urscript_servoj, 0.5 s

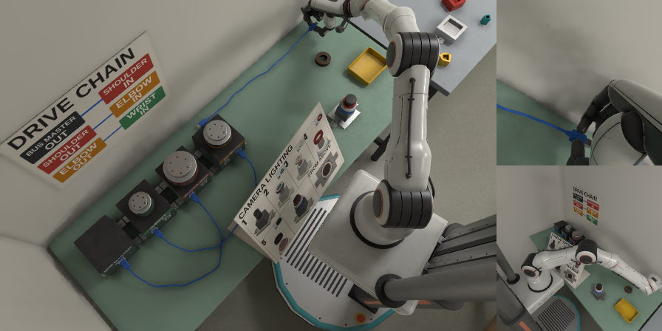R joints 57 57 70 55 44 -104, 608 -555 36, 19 5 -98, 96 -21 18, 1, tips 24 49 154, 26 82 156, 9 61 92, -14 58 83, -30 57 75. Torso joints 587. Base. Camera 233 398 1245, 20 -27 -94, -82 -57 -1
servoj([0.9905, 0.9973, 1.2265, 0.9522, 0.7716, -1.8228])
rq_move(253)
set_thumb([0.024, 0.049, 0.154])
set_index([0.026, 0.082, 0.156])
set_middle([0.009, 0.061, 0.092])
set_ring([-0.014, 0.058, 0.083])
set_little([-0.030, 0.057, 0.075])
set_torso([0.587])
set_base([0.000, 0.000, 0.0000])

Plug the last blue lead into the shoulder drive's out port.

servoj([0.9921, 0.9714, 1.2375, 0.9222, 0.7698, -1.7883])
rq_move(255)
set_thumb([0.026, 0.063, 0.148])
set_index([0.028, 0.070, 0.150])
set_middle([0.009, 0.063, 0.090])
set_ring([-0.014, 0.060, 0.080])
set_little([-0.030, 0.058, 0.073])
